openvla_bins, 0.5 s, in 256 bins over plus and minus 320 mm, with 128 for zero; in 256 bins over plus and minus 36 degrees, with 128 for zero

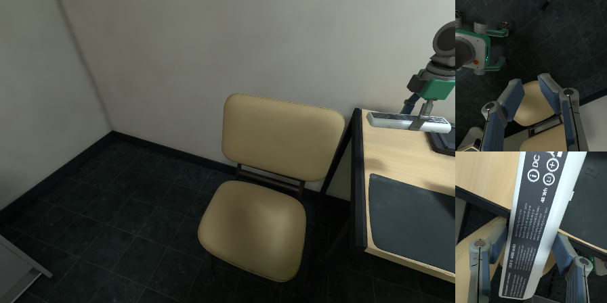R 519 -89 637, 1 75 66, -17 65 -74, 53. L -376 43 289, 0 75 66, -74 -45 51, 21. Base. Head -22 41. Camera 542, 0 -75 -66

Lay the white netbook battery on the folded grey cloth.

86 127 112 127 106 110 96 128 128 128 128 128 128 45 128 128 128 128 128
